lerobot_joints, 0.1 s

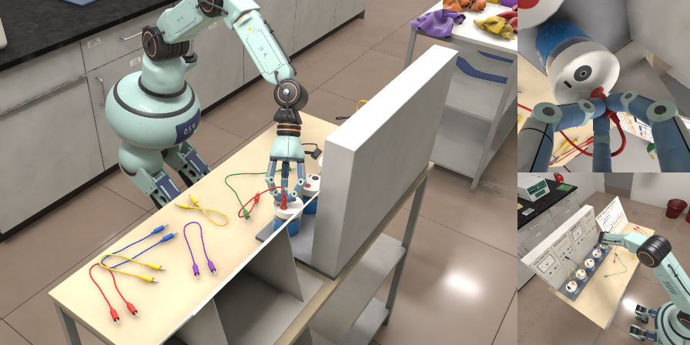R joints 23 37 77 -41 35 71, 588 -375 128, 25 -57 -78, 36 -69 63, 5, tips 0 -7 143, 12 4 145, -11 3 145. Torso joints 205. Base. Camera 1004 -1303 984, -37 70 -61, 88 48 2
{"j1.pos": 23.2, "j2.pos": 36.9, "j3.pos": 76.6, "j4.pos": -41.1, "j5.pos": 34.6, "j6.pos": 71.3, "grip.pos": 3, "thumb_x.pos": 0.0, "thumb_y.pos": -6.7, "thumb_z.pos": 142.9, "index_x.pos": 11.7, "index_y.pos": 4.5, "index_z.pos": 144.7, "middle_x.pos": -11.2, "middle_y.pos": 3.5, "middle_z.pos": 144.8, "t1.pos": 205.0, "forward.pos": 0.0, "left.pos": 0.0, "turn_left.pos": 0.0}

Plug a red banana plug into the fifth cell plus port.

{"j1.pos": 23.3, "j2.pos": 37.0, "j3.pos": 76.2, "j4.pos": -40.0, "j5.pos": 35.1, "j6.pos": 70.1, "grip.pos": 0, "thumb_x.pos": 0.0, "thumb_y.pos": -6.0, "thumb_z.pos": 142.8, "index_x.pos": 3.0, "index_y.pos": 1.4, "index_z.pos": 140.6, "middle_x.pos": -2.5, "middle_y.pos": 1.6, "middle_z.pos": 140.7, "t1.pos": 205.0, "forward.pos": -0.1, "left.pos": 0.0, "turn_left.pos": 0.0}
